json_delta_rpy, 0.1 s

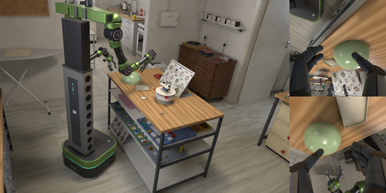R 568 -215 190, -19 39 -90, -89 -46 -1, 72, tips 0 -45 145, 12 44 147, -12 44 147. L 469 87 140, 10 -43 -90, 97 23 -1, 72, tips 0 45 145, 12 -44 147, -12 -44 146. Base. Camera -1393 -1469 1093, 76 46 -47, 55 -83 9

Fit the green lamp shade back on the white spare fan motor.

{"right": {"grip": 0.58}, "base": {"forward": -0.2, "left": 0.1, "turn_left": 0.6}}
